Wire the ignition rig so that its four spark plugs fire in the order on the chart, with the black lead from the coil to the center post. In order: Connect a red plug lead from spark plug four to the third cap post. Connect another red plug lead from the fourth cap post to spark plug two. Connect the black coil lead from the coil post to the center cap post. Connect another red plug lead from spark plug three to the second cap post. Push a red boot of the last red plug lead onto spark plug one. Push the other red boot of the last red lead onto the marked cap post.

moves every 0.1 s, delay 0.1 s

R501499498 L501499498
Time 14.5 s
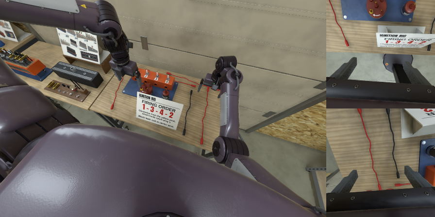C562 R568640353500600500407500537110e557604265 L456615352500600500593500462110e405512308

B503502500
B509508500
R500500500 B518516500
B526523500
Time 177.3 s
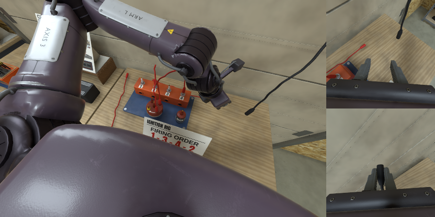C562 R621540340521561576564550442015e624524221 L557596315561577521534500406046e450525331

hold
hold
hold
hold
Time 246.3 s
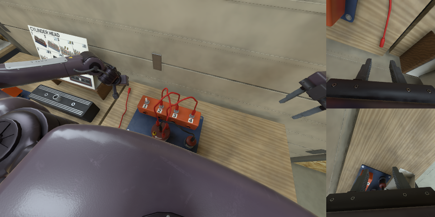C562 R612590300486599497522500402054e618509228 L438638370497586550400499495042e382548293

L501499501 B496502498
L502499502 B495502498
L503499503500499500500 B493503499
L504499503 B492504498
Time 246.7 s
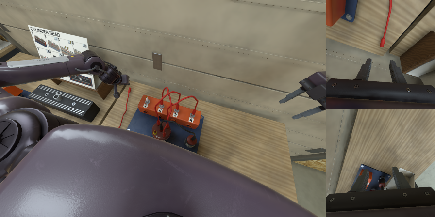C562 R612590300486599497522500402054e618509227 L439638371497586550400499495042e383548295

L504499504 B492504497
L504500504 B491505497
L505500505500499500500 B490505497
L506499506 B489505497
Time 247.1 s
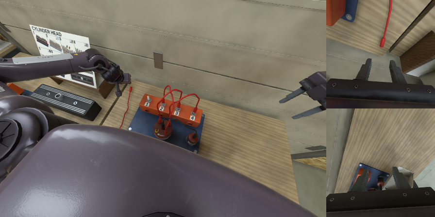C562 R612590300486599497522500402054e617509228 L440638373497587550400499494042e385548298

L506499506 B488506497
L506499506500499500500e509495514 B487506496
L506499507 B487506496
L507499508 B487507496
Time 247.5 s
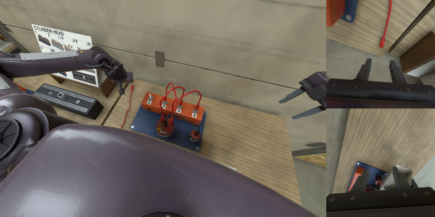C562 R612591300486599497522500402054e618509227 L443638376496587550400499493042e388547303

L507499508500499500500 B486507496
L507499508 B485507496
L507499508 B485507496
L507498508501499500500 B485507495
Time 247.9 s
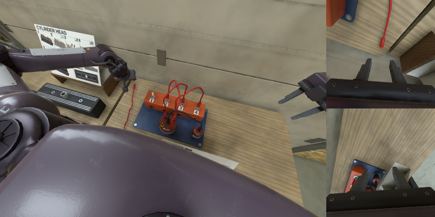C562 R612591300486599497522500402054e618509227 L446639380495587549400499492042e391547307

L507498508e512496513 B485507495
L507499508500499500500 B486507495
L507499509 B486507496
L507500508500499500500 B486507496
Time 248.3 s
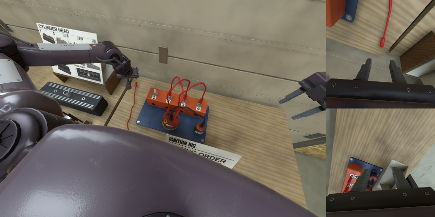C562 R612591300486599497522500402054e618509228 L450638385495586550400500490042e396545312

L506499507 B486507496
L506498507500499500500 B486507496
L506499507 B486507496
L506499507 B487506496
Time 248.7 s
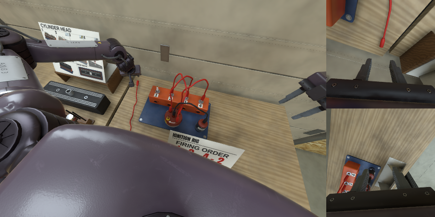C562 R612591300486599497522500402054e618509227 L452638388494587550401499489042e400545316

L505499506500499500500 B488506496
L506499506 B489505497
L505499506 B490505497
L504499505 B491505497
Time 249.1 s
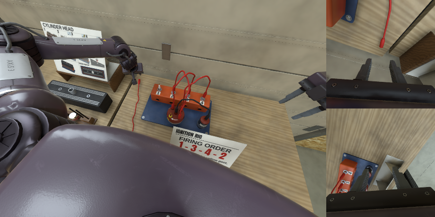C562 R612591300486599497522500402054e618509228 L455638392494587549401499488042e403545319

L504499504501499500500 B492504497
L503499504 B493503498
L503499503 B494503498
L503499502 B495503498
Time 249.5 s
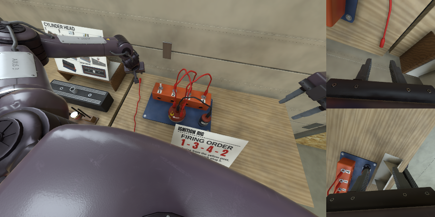C562 R612591300486599497522500402054e618509227 L457638395493586550401499487042e406545321

L502499501 B496502499
L501499501 B497501500
B498501500
hold
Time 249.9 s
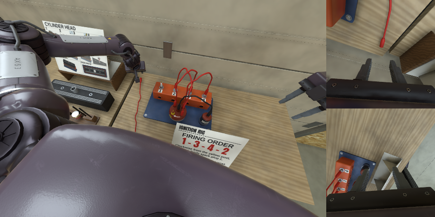C562 R612591300486599497522500402054e618509227 L458638396493586550401499487042e407545321

hold
hold
L499502501501500500500
L498507503503501500500
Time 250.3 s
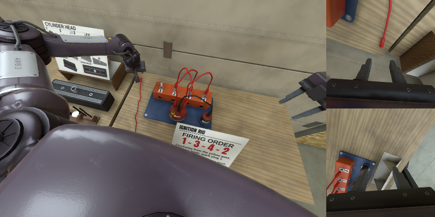C562 R612591300486599497522500402054e618509227 L458638396493586550401499487042e407545321

L498513507505502500500
L497517511506503500500
L497520512507503500500
L497520512508503501500
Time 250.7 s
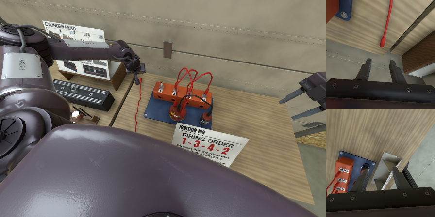C562 R612591300486599497522500402054e618509227 L457644399494583555401500490042e407547322

L497521512508503501500
L496521513507504500503
L497520513507504500500
L497518511507503500500e507517502
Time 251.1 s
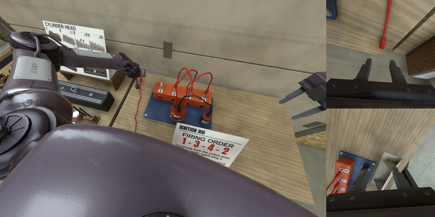C562 R612591300486599497522500402054e618509227 L456654405496576564400500495042e410552323

L498514507506502500500
L498508504504501500503
L498503502502501500495
hold
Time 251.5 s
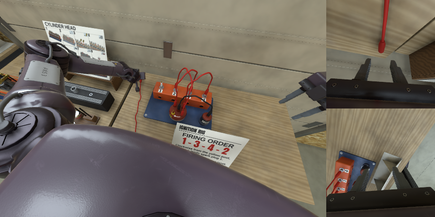C562 R612591300486599497522500402054e618509227 L455660409498571570400500498045e412558323

hold
L500499499500500500505
L500499499
hold
hold
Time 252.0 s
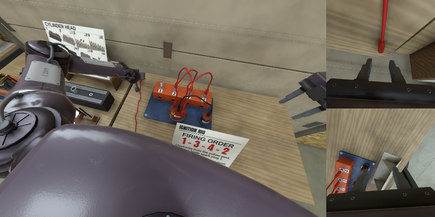C562 R612591300486599497522500402054e618509227 L454661410498571571400500498040e412558323

hold
hold
L499499498
hold
L499499499
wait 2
L500501499
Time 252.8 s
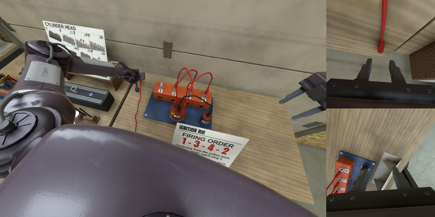C562 R612591300486599497522500402054e618509227 L454661410498571571400500498040e411558323

L500503498500500500503
L500507498
L500510499500500500496
L501511499
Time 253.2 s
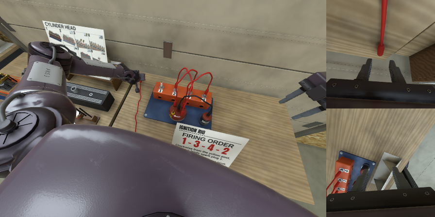C562 R612591300486599497522500402054e618509227 L454663409498571571400499498042e412559324

L501511499500500500491
L500511498
L500510498
L500508499
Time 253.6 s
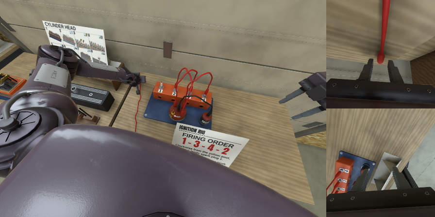C562 R612591300486599497522500402054e618509227 L454669409498571570400499498034e415562324

L500504499
hold
L500500499
L500499499500500500466
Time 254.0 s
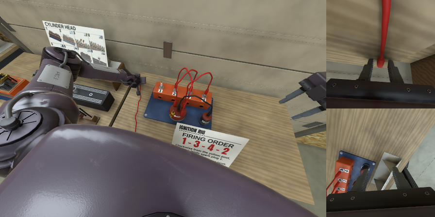C562 R612591300486599497522500402054e618509227 L454671409498571570400500498034e416563325

L500499499
hold
hold
hold
hold
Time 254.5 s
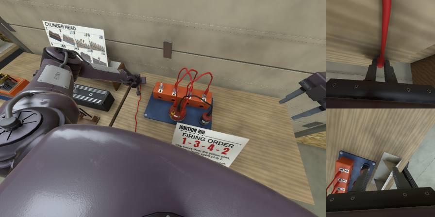C562 R612591300486599497522500402054e618509227 L455671409498571570400500498016e416564325

hold
hold
L500495498
L500491497498500499500
L500485496496500499500
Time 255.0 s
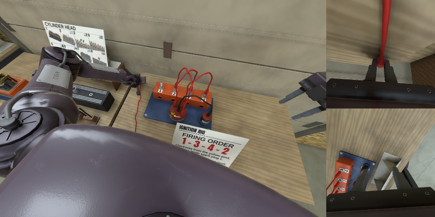C562 R612591300486599497522500402054e618509227 L455670409499571570400500498016e416563324

L501480495494500500500
L503479493492498499500
L504481492491496498500
L505484492490494498500
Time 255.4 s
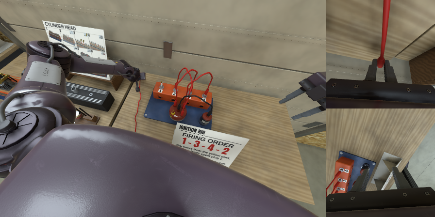C562 R612591300486599497522500402054e618509227 L456662407499578563400501496016e412558324

L506486491489492498500
L506486491489491497500
L506487491489491497500
L507486491489491498500
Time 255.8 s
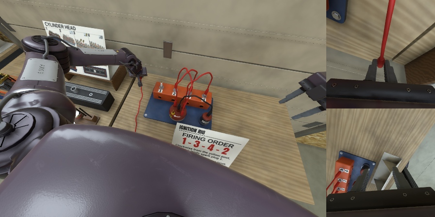C562 R612591300486599497522500402054e617509227 L458656403496587549401504484016e413555325

L507486490489491498500
L507486490488491497500
L507486490488491497500
L507485490489491497500
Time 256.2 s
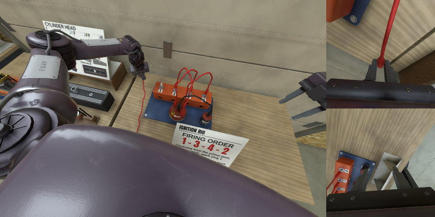C562 R612591300486599497522500402054e617509227 L461650400494595532405504470016e418553327

L506486490489491498500
L507486490489491498500
L508485490489492497500
L508486489490492495500e516494506
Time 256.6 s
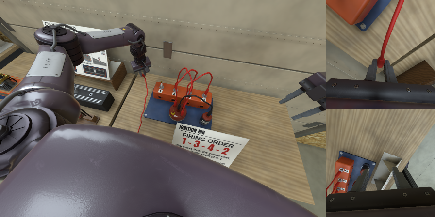C562 R612591300486599497522500402054e617509227 L465644396495599515410502456016e424551330

Re499500504 L509488489490491494500
L510489489491492493500e512493504
L511490488491492493500
L512488490491492492500e510490503
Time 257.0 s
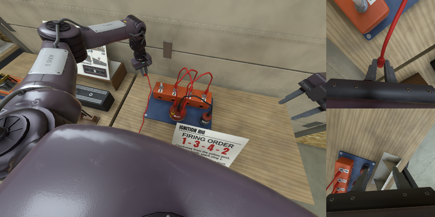C562 R612591299486599497522500402054e618510227 L469639391503600500417503445016e428549331

Re499501505 L511490489491492491500
L511487490492492492500
L511489489492491492500e505496502
L511491488491491492500
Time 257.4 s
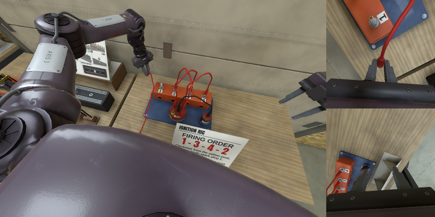C562 R612591300486599497522500402054e617509227 L474635387516598488425505434016e429545331

L511488490492492491500e502498501
L511489489492492491500
L511489489491492491500e501498500
L512489489491492492500
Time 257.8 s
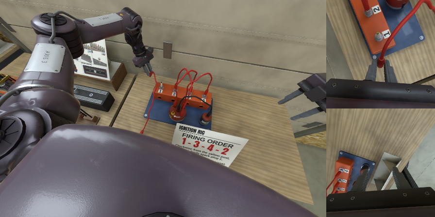C562 R612592299486599497522500402054e618510227 L480630383531593479435505424016e427545331

L512488490492492492500
L512489490492492492500
L512491489491492491500
L514494489492492491500
